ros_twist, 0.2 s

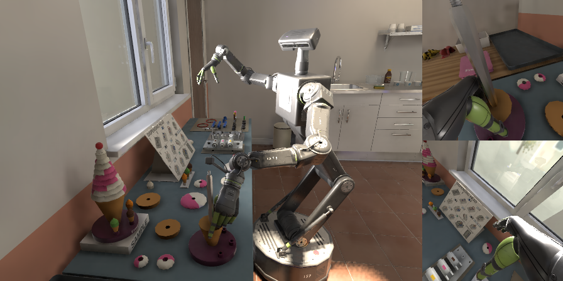R 472 -344 442, -1 18 -98, 100 10 1, 96, tips 15 -12 123, 21 106 124, 4 106 125, -13 107 122, -28 104 102. L 576 596 102, 42 -8 -90, -17 -99 1, 65, tips 15 8 124, 15 -101 125, 6 -43 74, -10 -41 64, -22 -39 58. Base. Camera 634 1272 648, -9 -93 -35, -99 11 -4

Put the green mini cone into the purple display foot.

right_twist: {linear: {x: 0.000, y: 0.000, z: 0.000}, angular: {x: 0.00, y: 0.00, z: 0.00}}
right_gripper: {position: 0.096}
right_thumb: {thumb_x: 0.000, thumb_y: 0.000, thumb_z: 0.000}
right_index: {index_x: 0.000, index_y: 0.000, index_z: 0.000}
right_middle: {middle_x: 0.000, middle_y: 0.000, middle_z: 0.000}
right_ring: {ring_x: 0.000, ring_y: 0.000, ring_z: 0.000}
right_little: {little_x: 0.000, little_y: 0.000, little_z: 0.000}
left_twist: {linear: {x: -0.003, y: 0.002, z: 0.003}, angular: {x: 0.00, y: 0.00, z: 0.00}}
left_gripper: {position: 0.065}
left_thumb: {thumb_x: 0.000, thumb_y: 0.000, thumb_z: 0.000}
left_index: {index_x: 0.000, index_y: 0.000, index_z: 0.000}
left_middle: {middle_x: 0.000, middle_y: 0.000, middle_z: 0.000}
left_ring: {ring_x: 0.000, ring_y: 0.000, ring_z: 0.009}
left_little: {little_x: 0.000, little_y: 0.000, little_z: 0.000}
cmd_vel: {linear: {x: 0.000, y: 0.000}, angular: {z: 0.00}}
